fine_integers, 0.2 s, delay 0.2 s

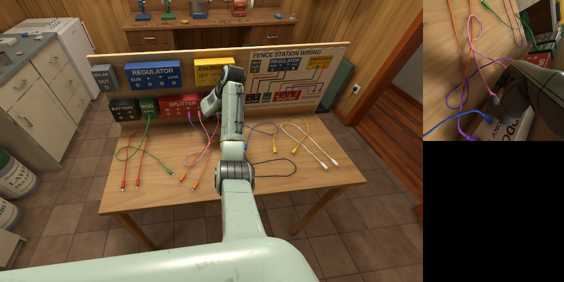R 149 746 106, 34 45 -82, -92 0 -38, 0, tips 22 43 129, 24 69 131, 8 54 76, -14 51 68. Base. Head 83 48. Camera 39 79 682, 8 66 -74, 99 -12 0
14929,74555,10621,-18757,17155,726,0,2211,4250,12896,2427,6905,13103,804,5376,7597,-1358,5135,6765,0,0,0,14516,8385

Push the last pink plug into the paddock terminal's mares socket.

14933,75008,10658,-18733,17159,754,45,2311,4651,12696,2527,6505,12903,802,5379,7656,-1356,5139,6757,1,0,-1,14513,8385
